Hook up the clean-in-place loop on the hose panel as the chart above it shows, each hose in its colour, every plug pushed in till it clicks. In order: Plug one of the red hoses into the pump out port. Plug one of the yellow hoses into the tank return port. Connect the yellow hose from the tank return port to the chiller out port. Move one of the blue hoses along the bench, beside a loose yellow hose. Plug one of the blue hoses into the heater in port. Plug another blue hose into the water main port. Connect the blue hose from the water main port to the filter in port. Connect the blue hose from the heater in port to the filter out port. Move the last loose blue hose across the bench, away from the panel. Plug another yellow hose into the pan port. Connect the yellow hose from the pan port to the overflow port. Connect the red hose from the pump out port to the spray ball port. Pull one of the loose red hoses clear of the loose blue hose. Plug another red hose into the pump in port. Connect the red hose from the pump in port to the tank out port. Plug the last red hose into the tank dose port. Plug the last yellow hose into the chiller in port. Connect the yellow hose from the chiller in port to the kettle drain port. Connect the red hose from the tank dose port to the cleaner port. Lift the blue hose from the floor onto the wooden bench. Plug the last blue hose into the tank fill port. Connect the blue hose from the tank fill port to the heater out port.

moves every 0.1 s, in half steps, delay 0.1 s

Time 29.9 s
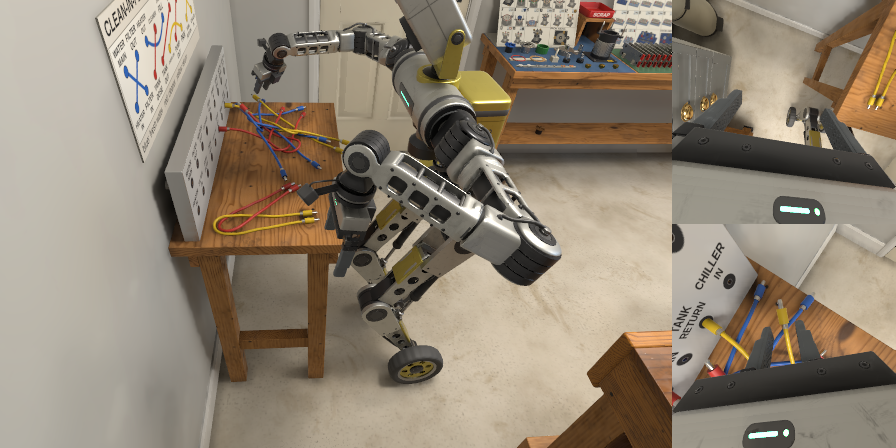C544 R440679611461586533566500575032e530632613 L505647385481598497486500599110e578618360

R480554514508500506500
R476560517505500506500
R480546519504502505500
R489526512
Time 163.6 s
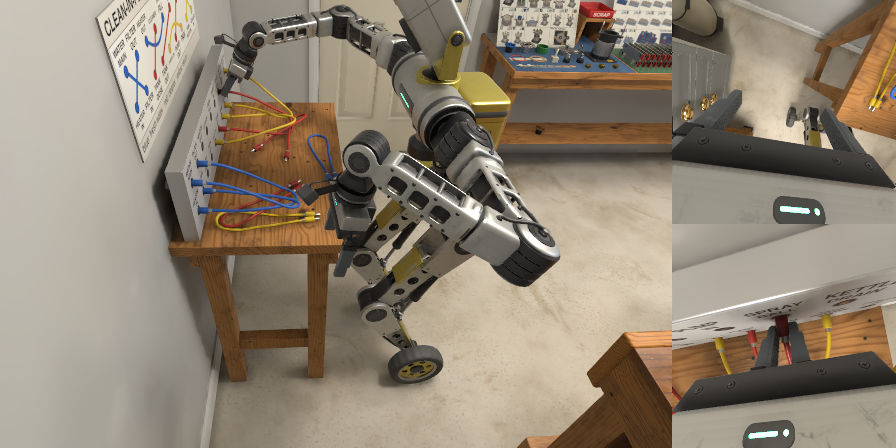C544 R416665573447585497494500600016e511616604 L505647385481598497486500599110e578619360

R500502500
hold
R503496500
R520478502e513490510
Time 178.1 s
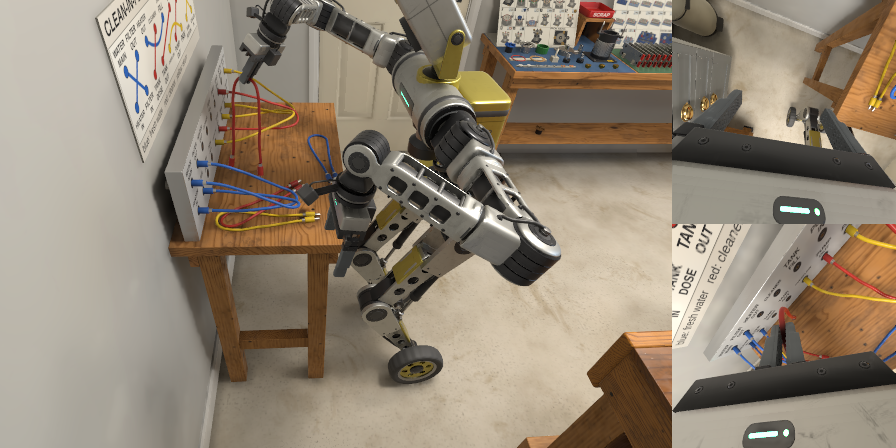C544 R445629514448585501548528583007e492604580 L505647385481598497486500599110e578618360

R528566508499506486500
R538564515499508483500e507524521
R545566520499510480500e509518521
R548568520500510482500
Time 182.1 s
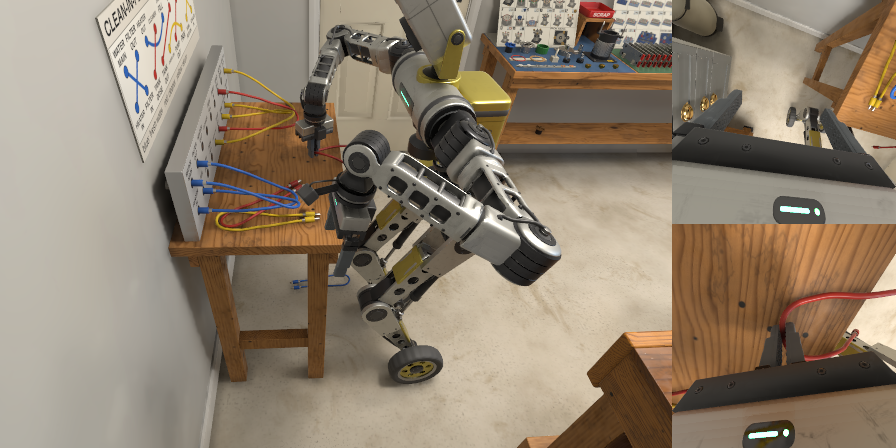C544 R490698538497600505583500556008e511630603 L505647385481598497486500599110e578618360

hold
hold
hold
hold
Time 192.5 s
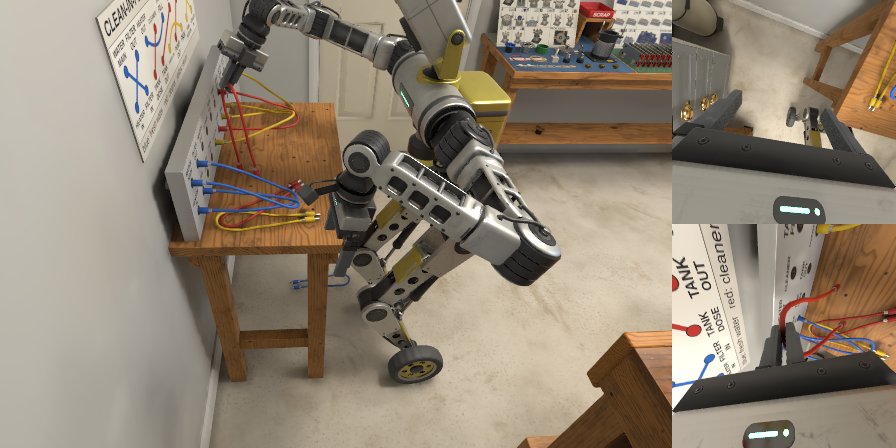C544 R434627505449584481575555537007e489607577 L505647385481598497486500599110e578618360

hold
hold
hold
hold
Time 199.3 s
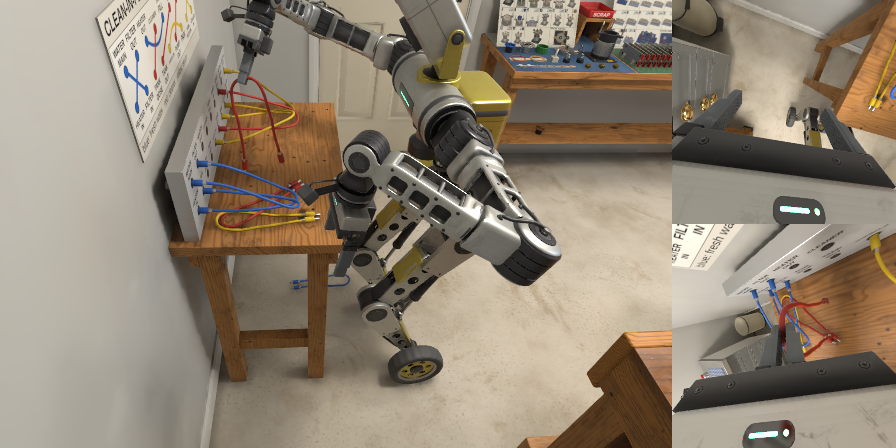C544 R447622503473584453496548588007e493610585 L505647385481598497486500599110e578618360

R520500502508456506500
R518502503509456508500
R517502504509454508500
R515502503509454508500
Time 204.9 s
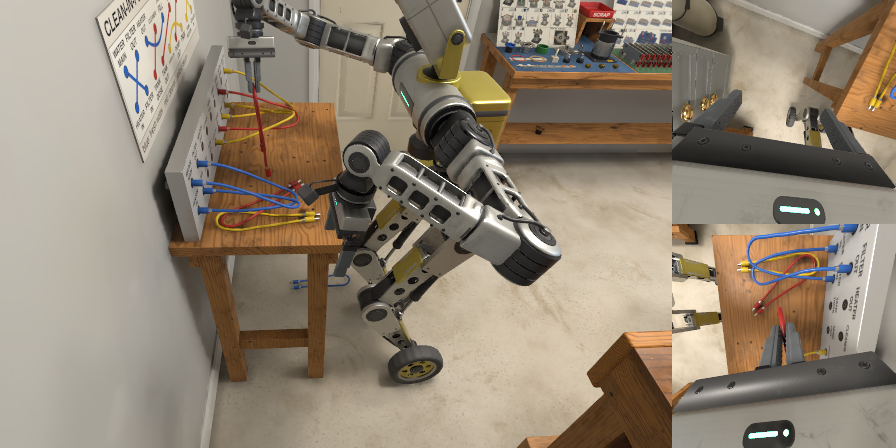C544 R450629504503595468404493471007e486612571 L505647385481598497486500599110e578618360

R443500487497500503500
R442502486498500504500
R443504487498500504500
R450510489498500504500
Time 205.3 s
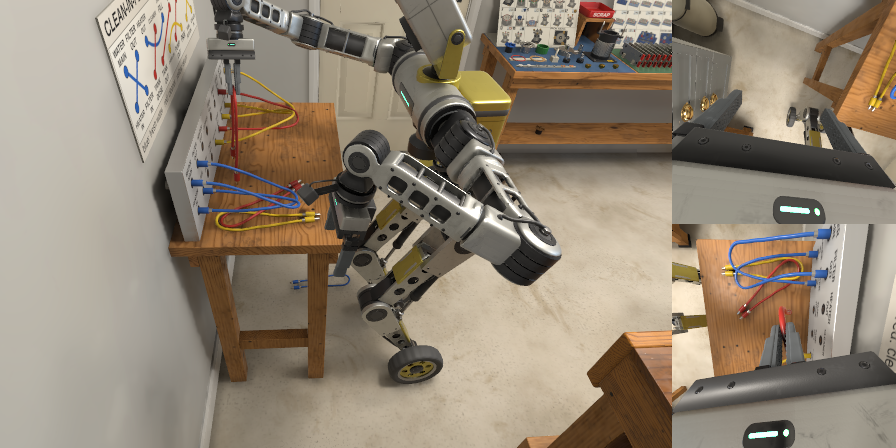C544 R437629501502594466405491471007e483610563 L505647385481598497486500599110e578618360

R475522495
R506532501
R526538507
R535536508
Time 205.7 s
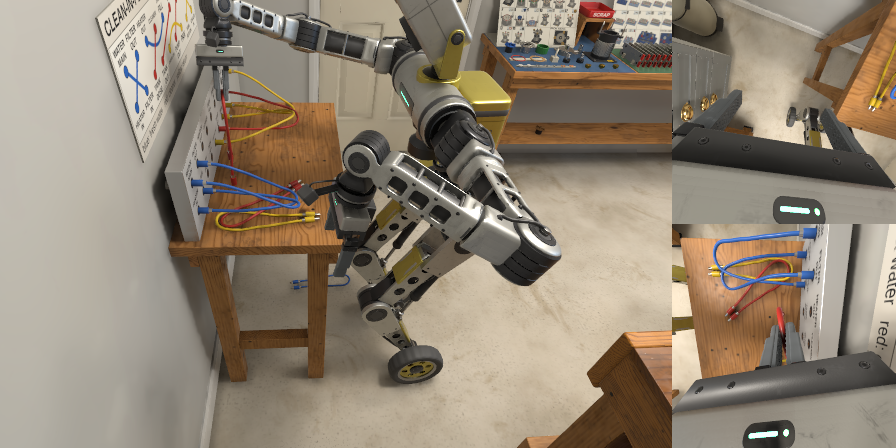C544 R434635501500594465405489471007e483614565 L505647385481598497486500599110e578618360

R543536511
R550532513e517520549
R559526519502498499500
R565524522503498497500
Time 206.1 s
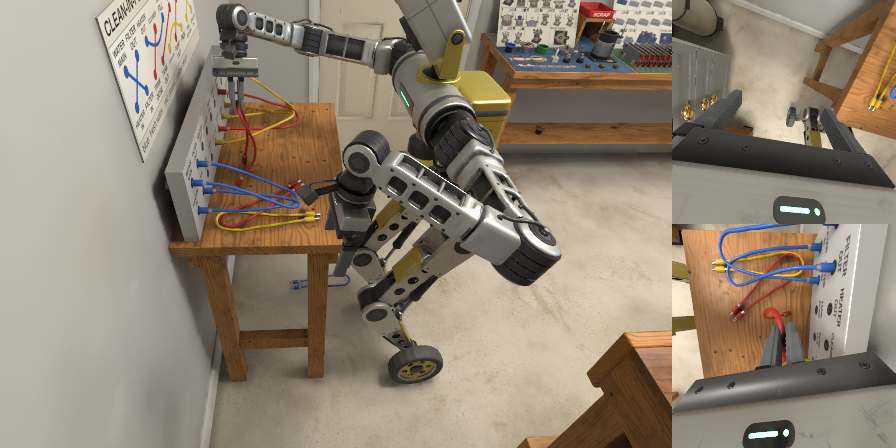C544 R444642503500594465405489471007e487619575 L505647385481598497486500599110e578618360

R567526522506498498500
R570528523
R570530525504498499500
R567534528506498498500
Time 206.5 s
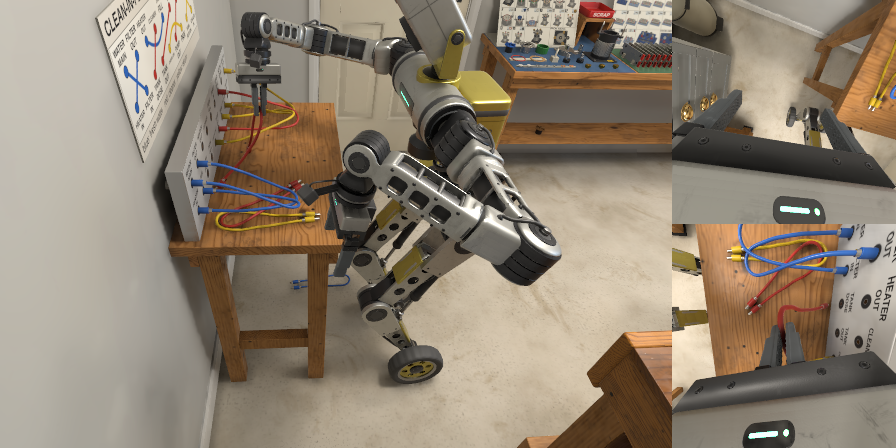C544 R459648508501595468405491470007e492623585 L505647385481598497486500599110e578618360

R563544529507498496500
R561552527506496498500
R560554529506496498500e534512542
R560554529507496499500
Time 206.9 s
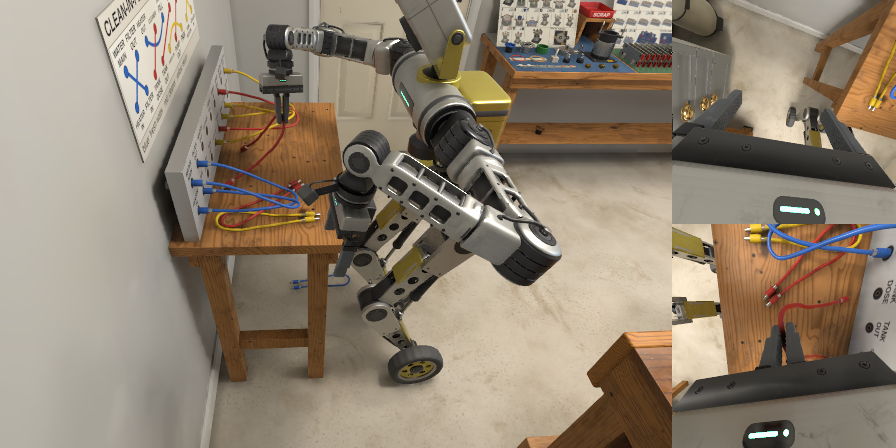C544 R473658514502596472406493468007e499627593 L505647385481598497486500599110e578618360

R553554527509498498500
R549556525507498496500
R544560526507496496500
R544564526509496498500
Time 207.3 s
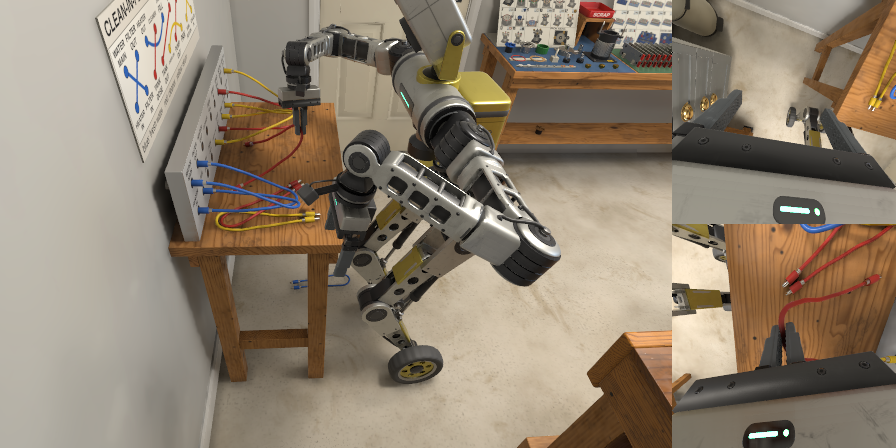C544 R484670520504597478406496466007e506630599 L505647385481598497486500599110e578618360

R539564522509496498500
R534564519509496498500
R530560517507498499500
R525554518506498501500
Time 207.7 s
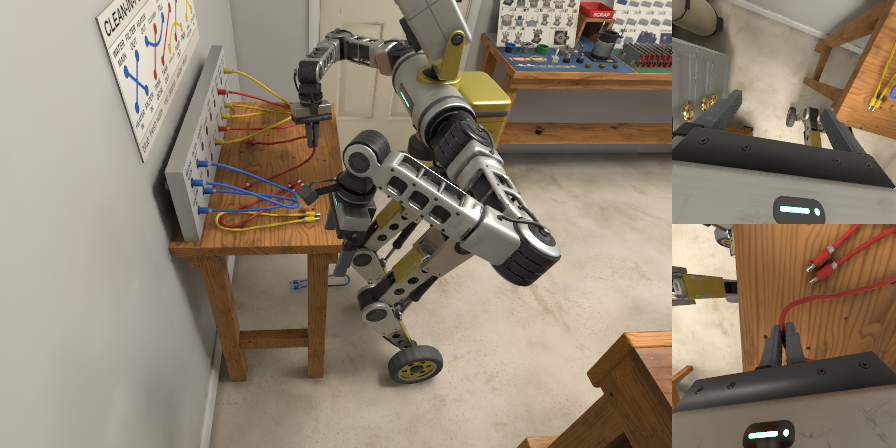C544 R492684524506599484407500463007e510634602 L505647385481598497486500599110e578618360

R521552516507496502500
R517550512505496503500
R513550510505498503500
R512546511504498502500
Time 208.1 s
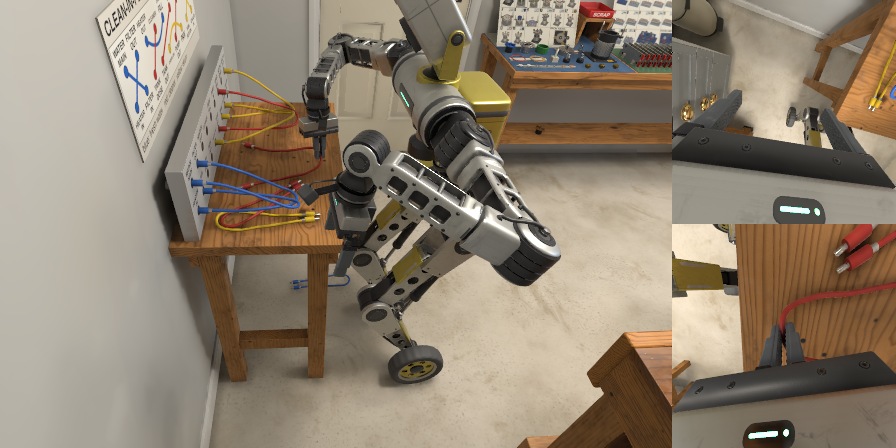C544 R496695527504599489408500461007e513638603 L505647385481598497486500599110e578618360

R508528506503498500500
hold
hold
hold
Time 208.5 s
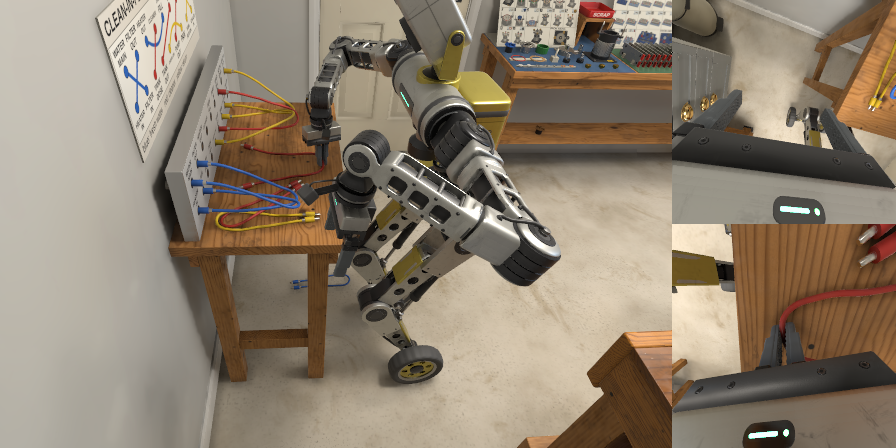C544 R498700528504599490408500460008e513639603 L505647385481598497486500599110e578618360

hold
hold
hold
hold
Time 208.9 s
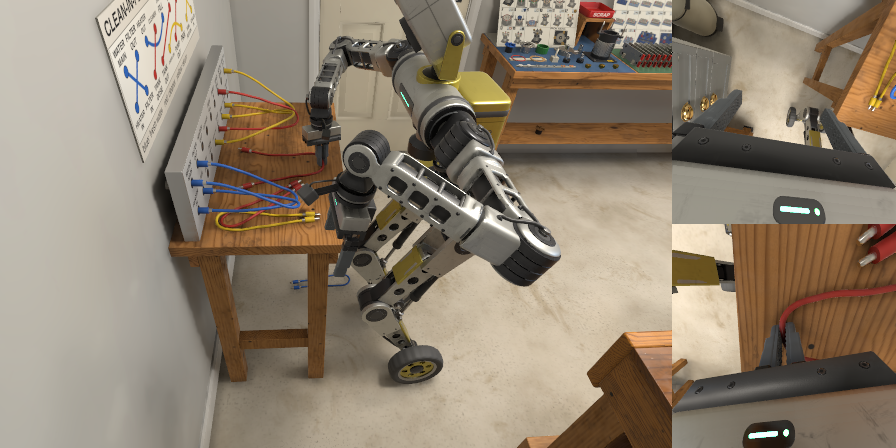C544 R498700528504599490408500460008e513639603 L505647385481598497486500599110e578618360

hold
hold
hold
hold
R503480500503486500500
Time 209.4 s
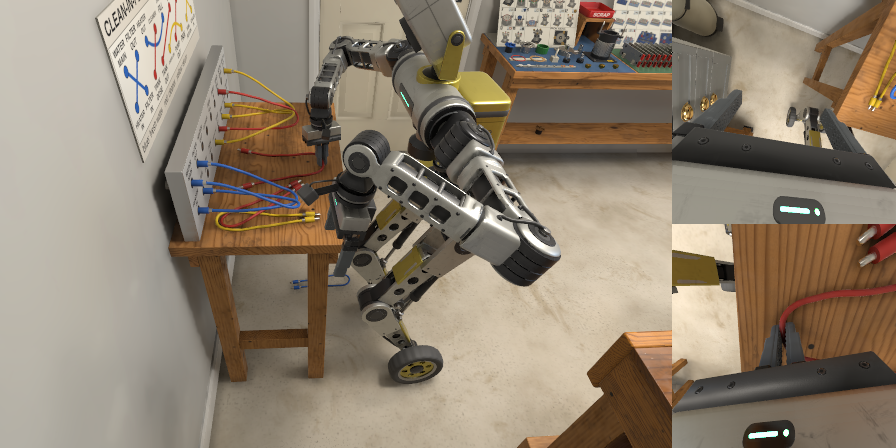C544 R498700528504599490408500460008e513639603 L505647385481598497486500599110e578618360

R504456502504474502500
R506442501504466502500
R504442499503464500500
R504444499501460502500e486472496
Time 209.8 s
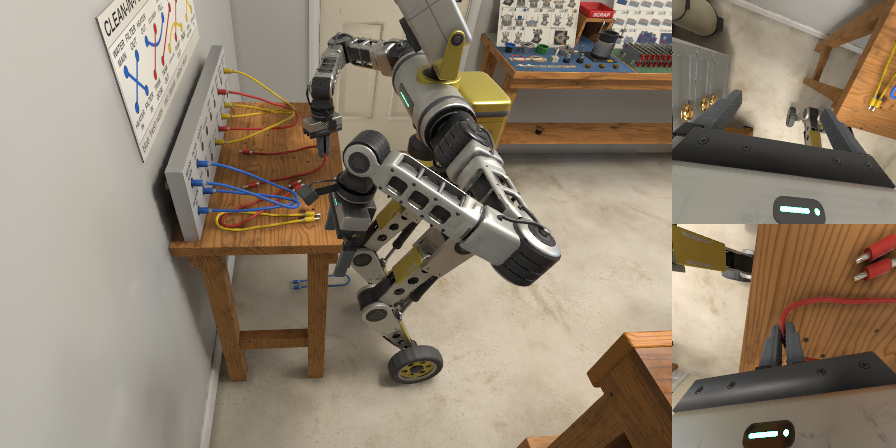C544 R499689528505600494420500440007e511635602 L505647385481598497486500599110e578618360

R504448499501458502500
R503456500503460500500
R500466500502464499500
R498480501500478500500
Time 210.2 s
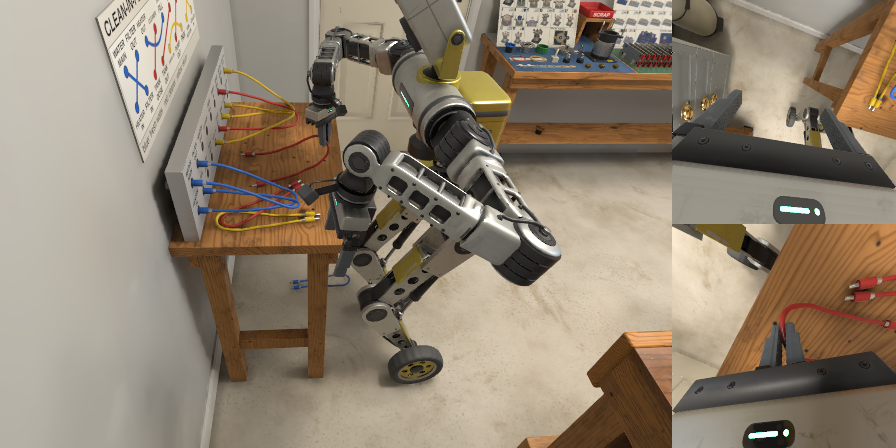C544 R499679528505600496441500419007e508631601 L505647385481598497486500599110e578618360

hold
hold
hold
R498482481497514500500
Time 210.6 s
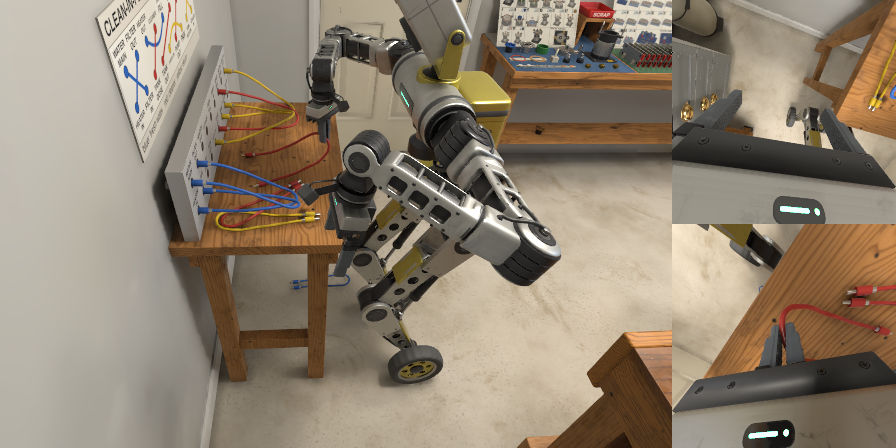C544 R499678529505600496444500417007e508630601 L505647385481598497486500599110e578618360

R495462463494528499500
R491450451492536499500
R491446448490538500500
R491442445491540502500
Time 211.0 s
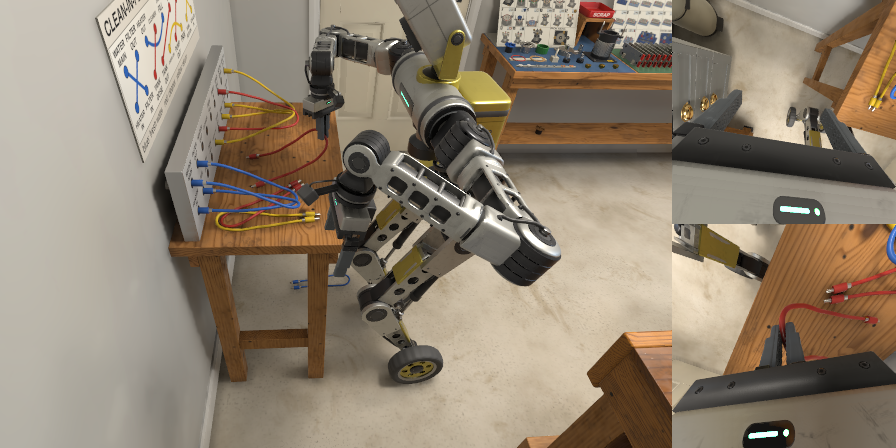C544 R497668519503599490425496434007e501628595 L505647385481598497486500599110e578618360

R490442446493540504500
R487448462494540502500
R487458485498534501500
R493484524504516499500
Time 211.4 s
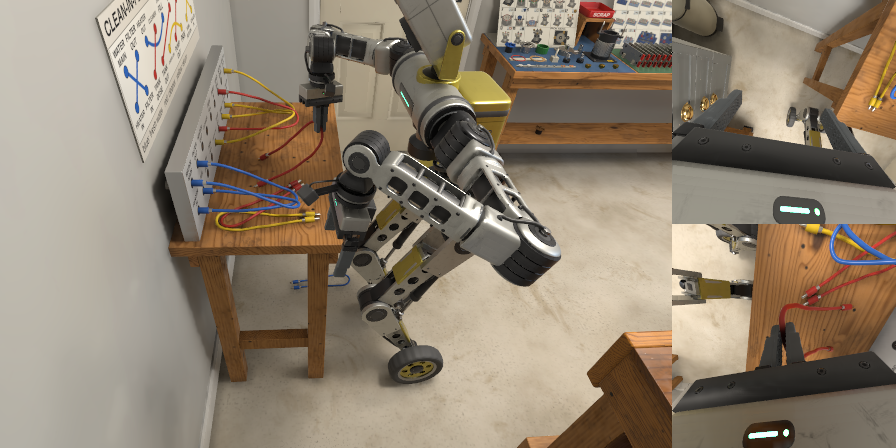C544 R495657511498599486410492457007e495623588 L505647385481598497486500599110e578618360

R501508558510498497500
R507520577512490495500
R508522579513488497500
R507526577515488496500
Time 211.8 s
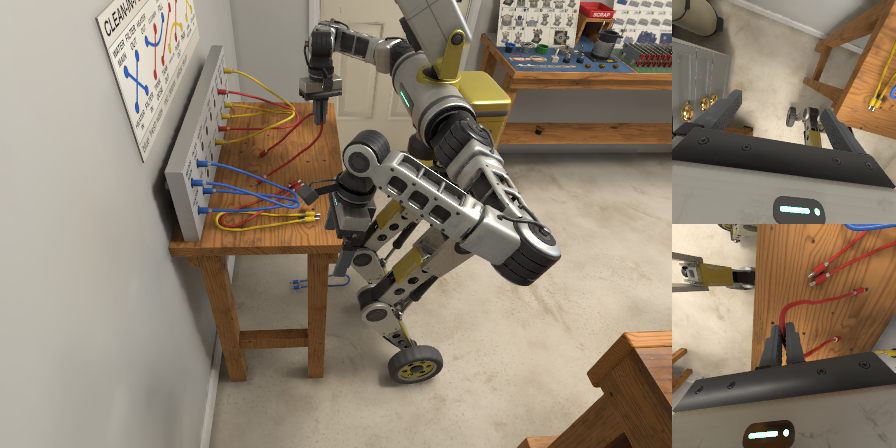C544 R496660526501600494412498453007e504624598 L505647385481598497486500599110e578618360

R504528574513488494500
R507536569512488495500
R510542562509488495500
R509550555506490495500
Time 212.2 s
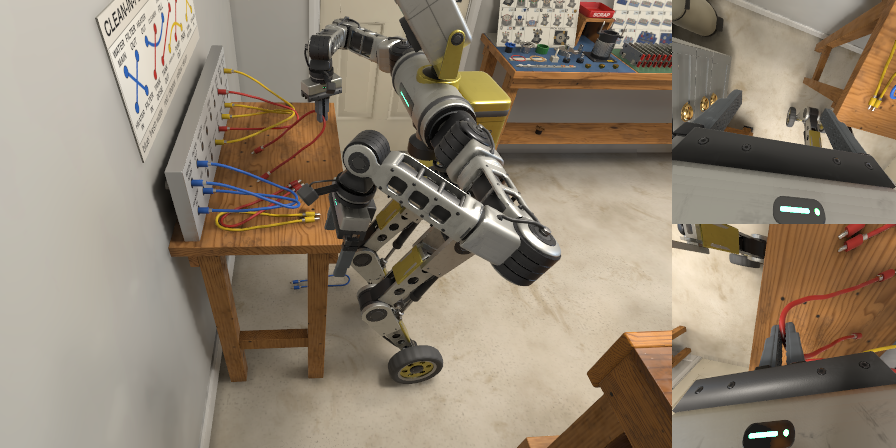C544 R497668541505600502416505446007e516625607 L505647385481598497486500599110e578618360

R507554549506490495500
R509560549506490495500
R512562547505490496500
R511560542503492495500
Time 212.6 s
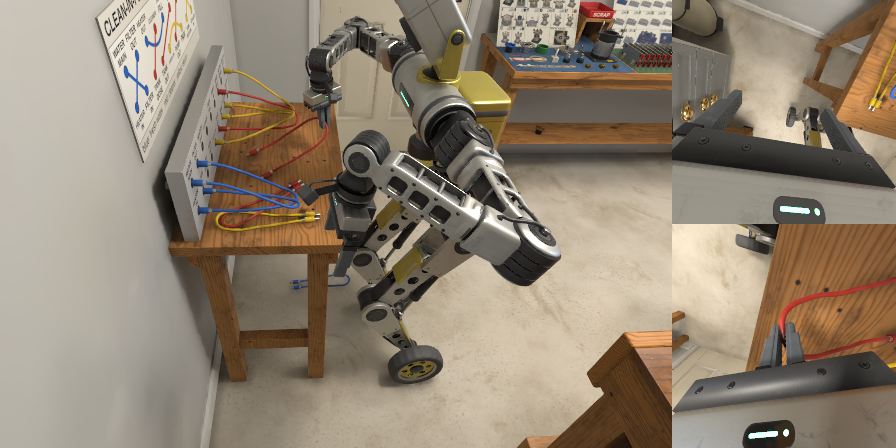C544 R500681551509599507421511440007e526626613 L505647385481598497486500599110e578618360

R506558539503492495500
R503556532503492497500
R502552524502494499500
R503550516500494500500
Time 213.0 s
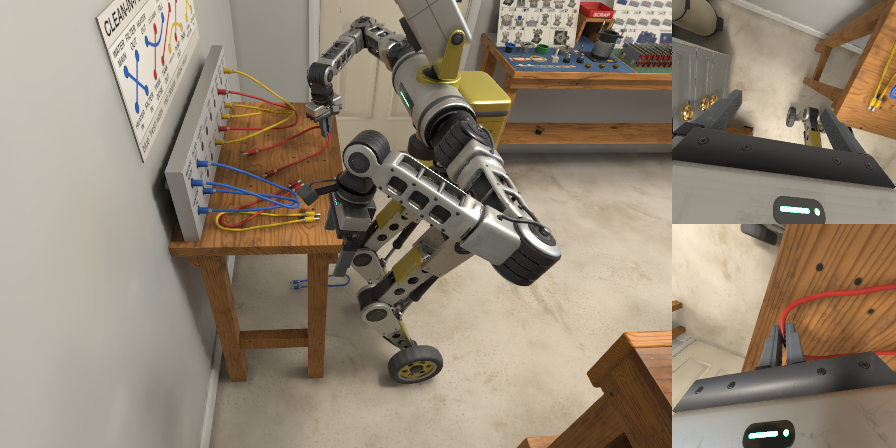C544 R501693558511599509425514436008e531626614 L505647385481598497486500599110e578618360

R502548512
R501530507501498502500
hold
hold
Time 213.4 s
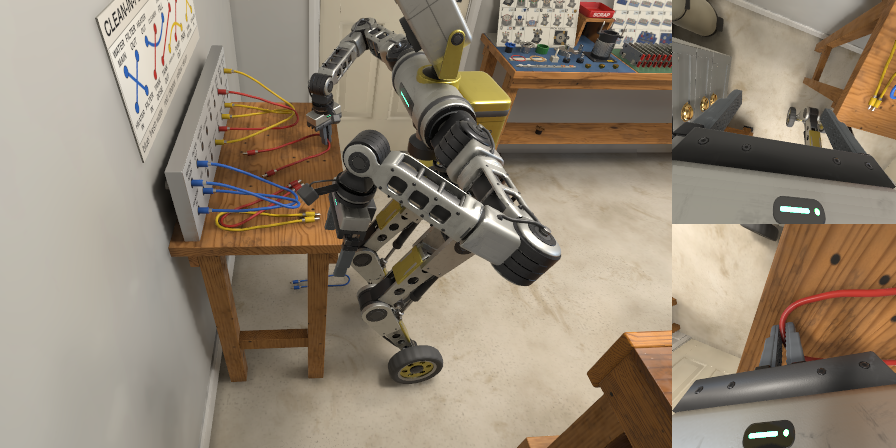C544 R501700560510599509426514434008e531627615 L505647385481598497486500599110e578618360

hold
hold
hold
R500502500500500500523
R497502500
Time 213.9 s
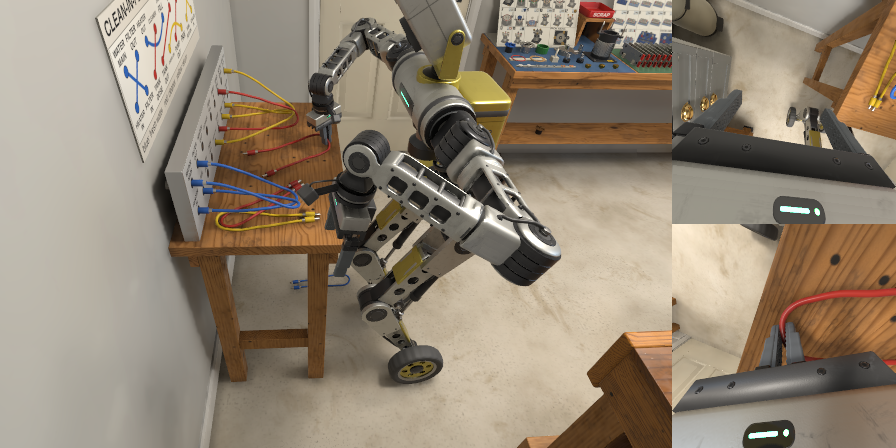C544 R501699560510599509426514434013e531627615 L505647385481598497486500599110e578618360

R497502500
hold
R496492498500502500500
R491466492497508500500
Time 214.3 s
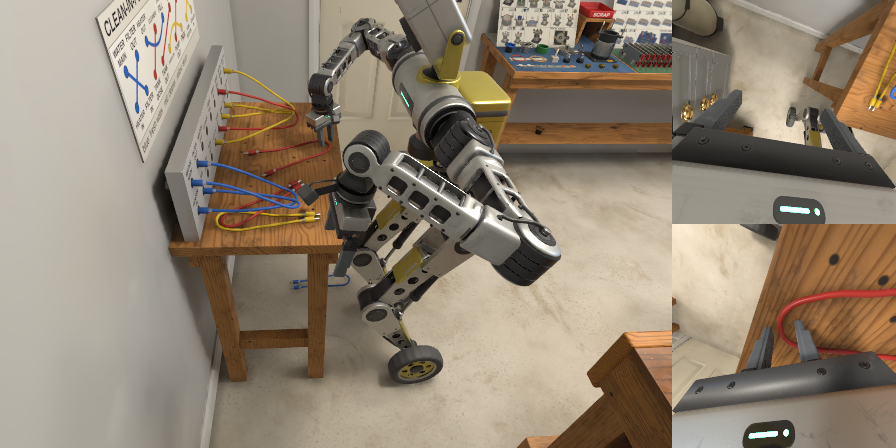C544 R500699560510599509426514434031e531628614 L505647385481598497486500599110e578618360

R482446481494518499500
R466454465490540498500
R453472453485560497500e465500485
R450484448482568500500e473502489
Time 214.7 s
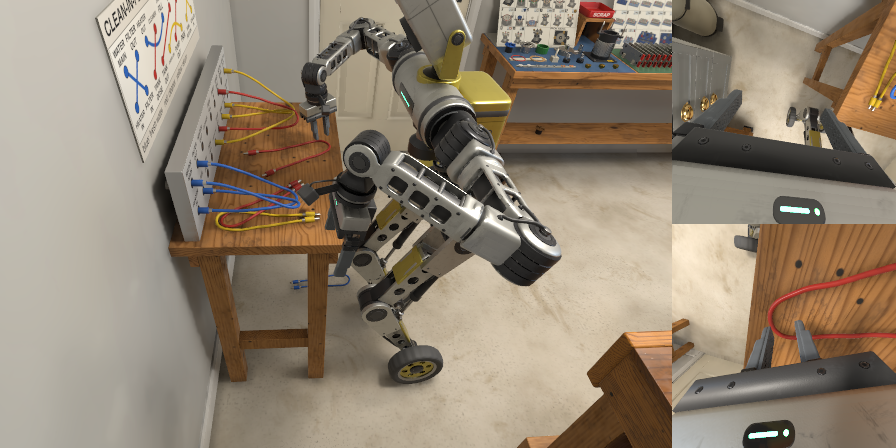C544 R494690553513599499411511457031e527627613 L505647385481598497486500599110e578618360

R452488448483568501500e480508491
R452492451481568502500e481506490
R446494454481568505500
R443494462482568507500
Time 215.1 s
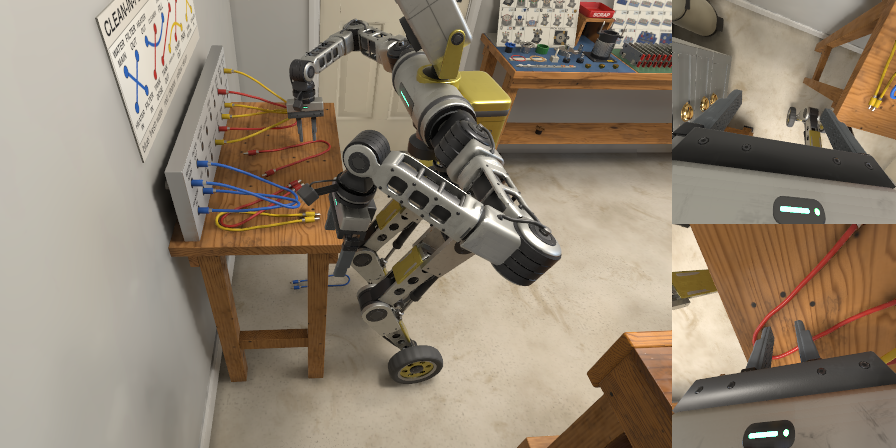C544 R483688542505598480400506505031e523628611 L505647385481598497486500599110e578619360

R439496470485568507500
R436498475485568510500
R437500477486568511503
R439500480487566513500
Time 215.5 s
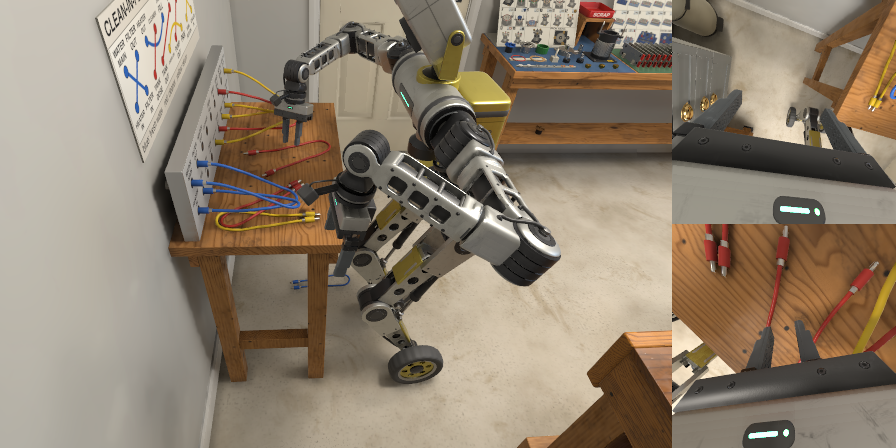C544 R469688536486595472415503553034e520630609 L505647385481598497486500599110e578618360

R438502481489566515496
R435504484491568515500
R433506488491564515500
R438516494495554512500
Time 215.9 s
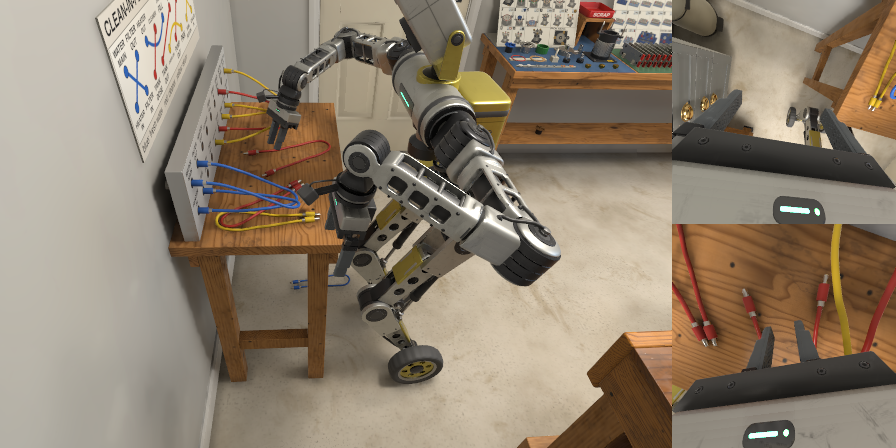C544 R455688533463590478449501586030e515634605 L505647385481598497486500599110e578618360

R444526504498540510500
R458530521499522506500
R471526534
R477514542
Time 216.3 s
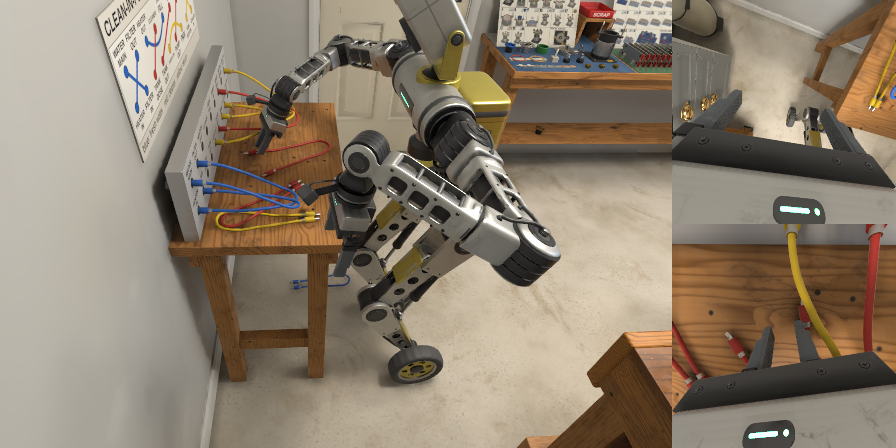C544 R446694537456588485467500594030e512638603 L505647385481598497486500599110e578618360

R481504536
R489502522
hold
R501500502
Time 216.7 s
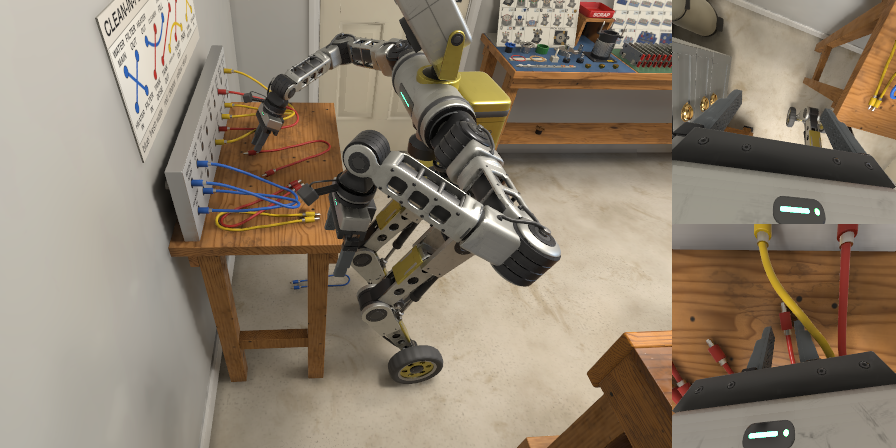C544 R443695542456588484466500594029e514637604 L505647385481598497486500599110e578618360

hold
R500504503500502500503
R494514502500504500503
R491524502500508500497
R487530500
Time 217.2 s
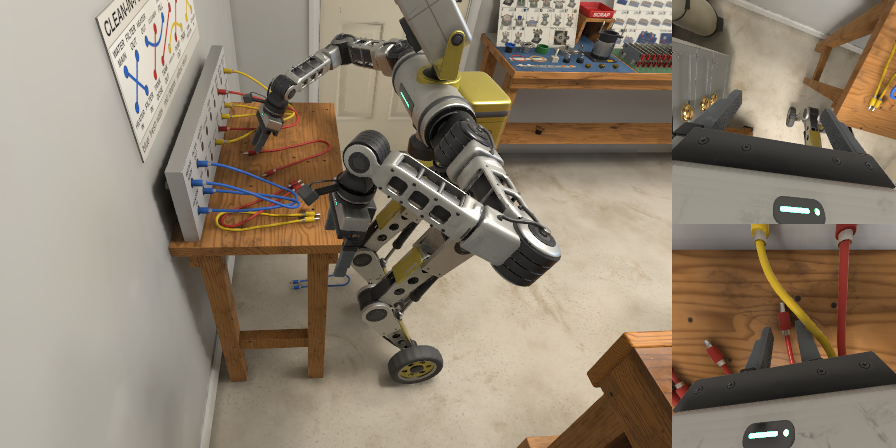C544 R442697542456588486468500595032e513638603 L505647385481598497486500599110e578618360

R489526499
R493514498
R496504498
hold
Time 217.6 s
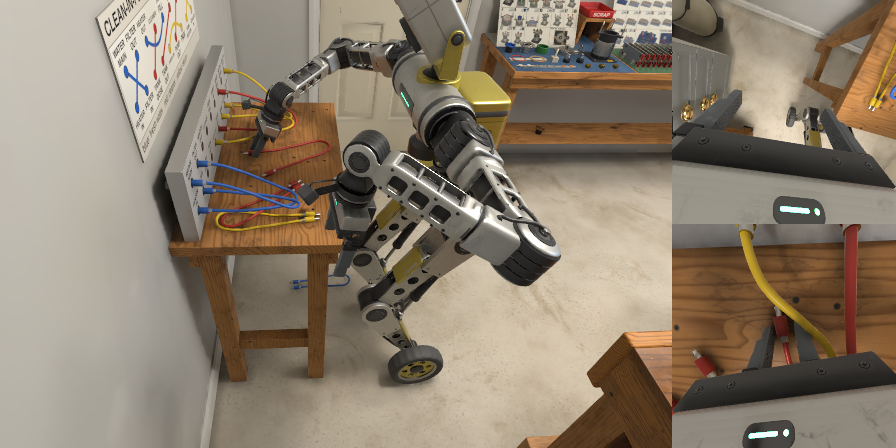C544 R441701542455588486470500596029e513640602 L505647385481598497486500599110e578618360

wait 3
R493502495
R491504492e492500494
R492504491e492498494
Re495498497
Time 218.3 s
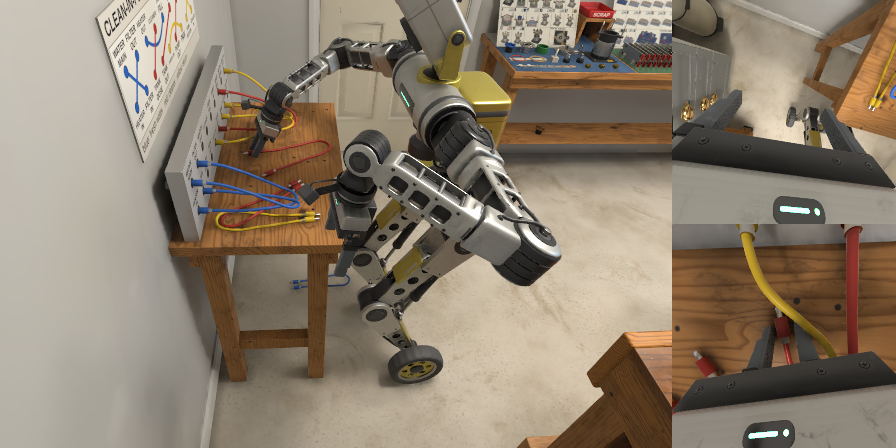C544 R440701541455588486470500596029e512639602 L505647385481598497486500599110e578618360

hold
R495504497
R495504497498500501472
R492508494
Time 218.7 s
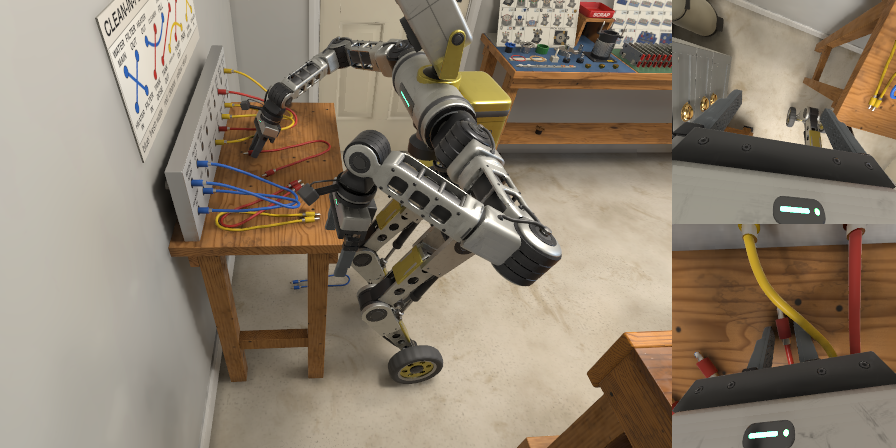C544 R440701541455588486470500596026e512639602 L505647385481598497486500599110e578618360

R491510495
R493510495500498500500
R495510497
hold
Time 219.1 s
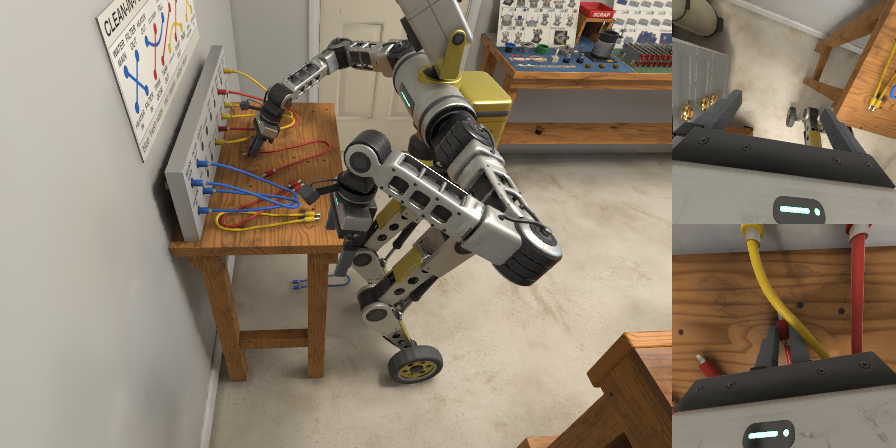C544 R440701540454588486470500595016e511640601 L505647385481598497486500599110e578618360

hold
R507494486500498500500
R519478476500496500500
R527462470500494500500
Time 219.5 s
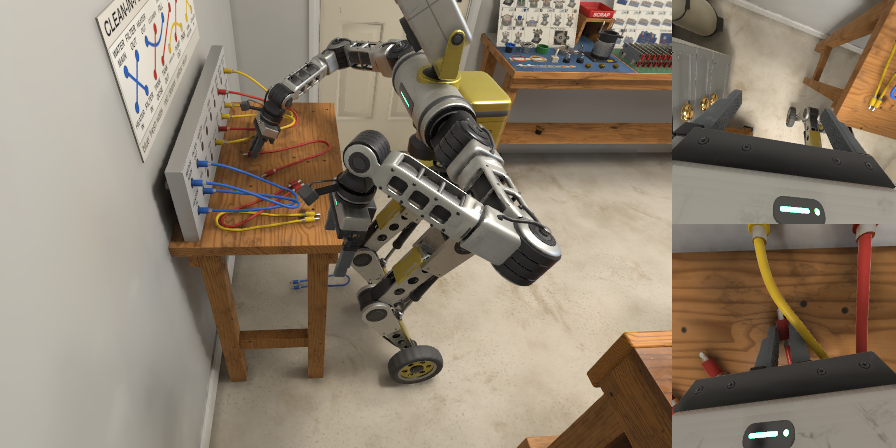C544 R441699538454588485469500595016e511639601 L505647385481598497486500599110e578618360

R531458472499494498500
R533456481
R531450490
R518440493500506500500
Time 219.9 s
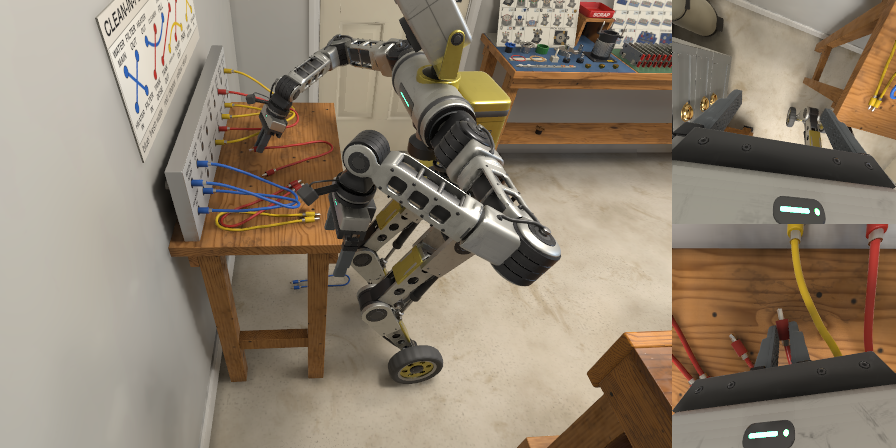C544 R448689534455588484466501594016e512636603 L505647385481598497486500599110e578618360

R498434494500516500500
R467430498500528500500
R447430508500534500500
R440438531500530500500
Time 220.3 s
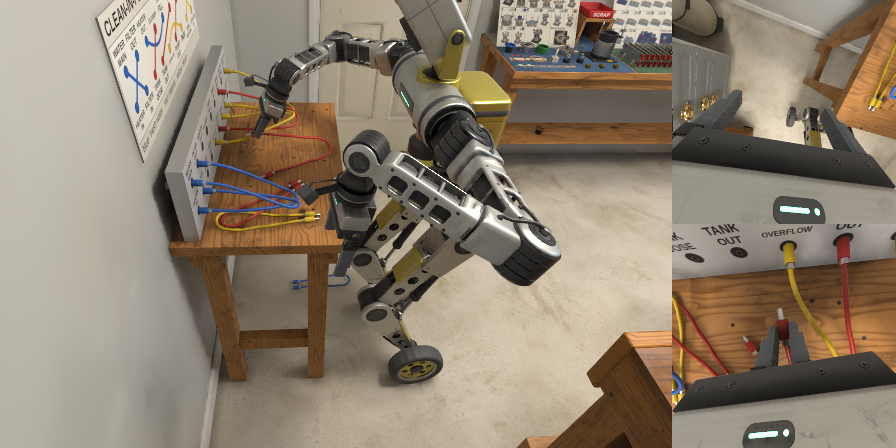C544 R443674534453588492484501599016e506634599 L505647385481598497486500599110e578618360

R442450553500520503500e494478499
R449462570e513478515
R451472576e518482519
R454484564500502500500e508486509
